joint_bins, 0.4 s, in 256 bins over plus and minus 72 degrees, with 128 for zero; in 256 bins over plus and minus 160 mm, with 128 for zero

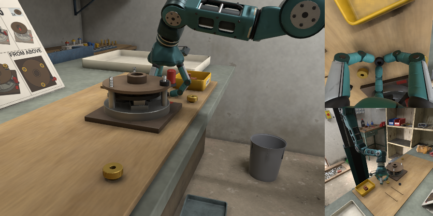R joints -22 9 89 -32 -75 -124, 469 95 10, 0 0 -100, -85 53 0, 26, tips 0 -20 136, 19 11 136, -19 11 136. Torso joints 794. Base. Camera 21 681 237, 58 -74 -34, -78 -62 2

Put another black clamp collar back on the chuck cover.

128 128 128 128 128 128 25 128 128 128 126 127 128 131 126 128 128 128 128 128
